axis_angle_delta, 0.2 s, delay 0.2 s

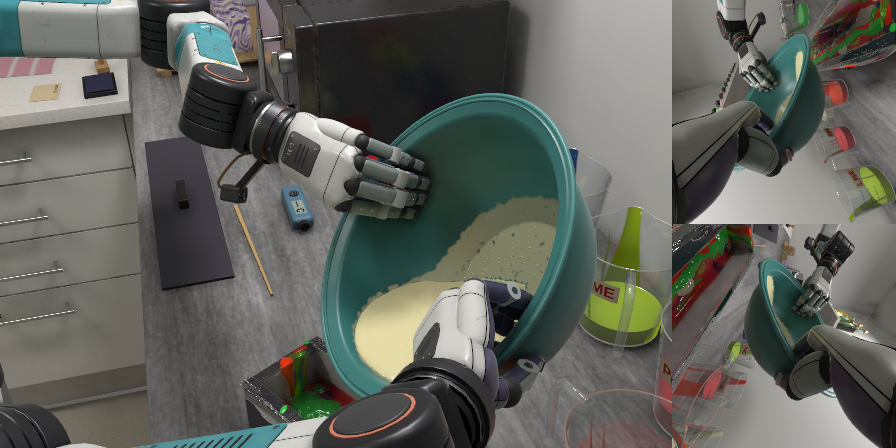R 585 -494 240, 88 18 -43, -13 98 15, 0, tips 16 45 121, 22 58 122, 5 58 122, -12 59 119, -27 62 108. L 568 -254 244, 90 -5 -43, -1 99 -15, 0, tips 15 -45 120, 20 -58 122, 3 -59 122, -12 -61 119, -27 -64 108. Camera 355 -886 649, 18 82 -54, 97 -24 -4

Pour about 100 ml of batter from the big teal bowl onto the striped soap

right position: -0.1 0.0 0.1; rotation: 0.81 0.33 -0.48 0.5; thumb: 0.2 2.5 -1.5; index: -0.1 -1.2 -0.4; middle: 0.0 -0.8 -0.5; ring: 0.1 -0.4 -0.2; little: 0.0 -0.5 -0.1
left position: 0.0 0.2 0.0; rotation: -0.75 -0.08 0.65 0.5; thumb: 0.4 -2.5 -1.4; index: 0.0 1.3 -0.5; middle: 0.1 0.9 -0.4; ring: 0.0 0.5 -0.2; little: -0.2 0.2 0.0
